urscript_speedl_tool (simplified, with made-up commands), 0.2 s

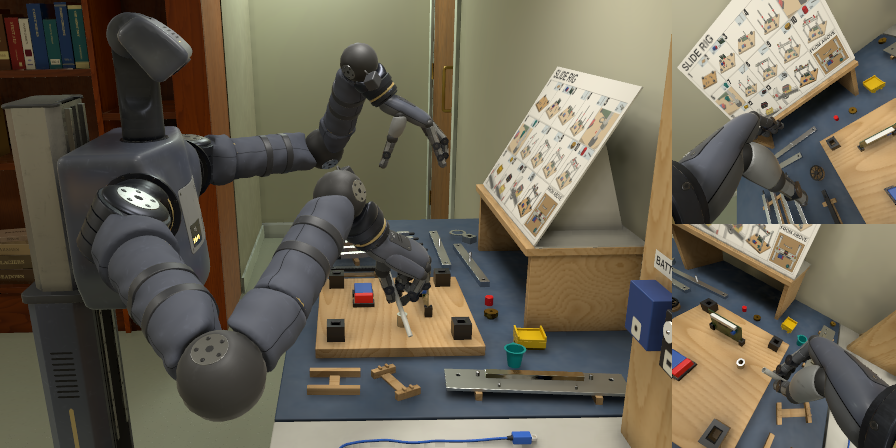R 89 423 949, -7 95 29, 99 4 10, 0, tips 15 37 125, 25 49 125, 7 55 125, -10 43 56, -22 42 51. L 147 282 1278, 0 100 0, -100 0 -2, 96, tips 15 12 123, 21 -106 124, 4 -106 125, -13 -107 122, -28 -104 102. Base. Camera 1362, -1 30 95, 100 2 0

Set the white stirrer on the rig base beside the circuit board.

right: speedl(in_tool([0.053, 0.013, -0.010, 0.03, 0.47, 0.20]), a=5)
right: rq_move(255)
right: set_thumb([0.000, 0.000, 0.000])
right: set_index([0.000, 0.000, 0.000])
right: set_middle([0.000, 0.000, 0.000])
right: set_ring([0.000, 0.000, 0.000])
right: set_little([0.000, 0.000, 0.000])
left: speedl(in_tool([0.000, 0.000, 0.000, 0.00, 0.00, 0.00]), a=5)
left: rq_move(0)
left: set_thumb([0.000, 0.000, 0.000])
left: set_index([0.000, 0.000, 0.000])
left: set_middle([0.000, 0.000, 0.000])
left: set_ring([0.000, 0.000, 0.000])
left: set_little([0.000, 0.000, 0.000])
set_base([0.000, 0.000, 0.00])
